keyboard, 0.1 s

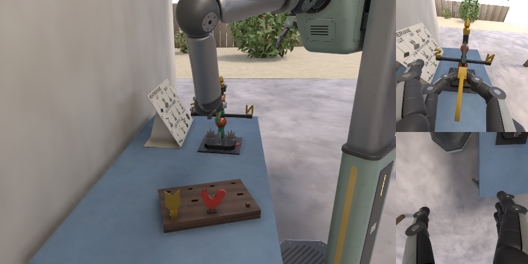R 486 156 1609, 0 100 0, -99 0 15, 126, tips 0 -75 145, 23 74 147, 0 74 147, -23 74 147. L 55 337 1163, 16 28 95, 99 0 -16, 9, tips 0 15 145, 23 -78 145, 0 -12 146, -23 -89 140. Base. Camera 609, -1 36 93, 100 2 0

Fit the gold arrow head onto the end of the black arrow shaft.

L> w2 x9
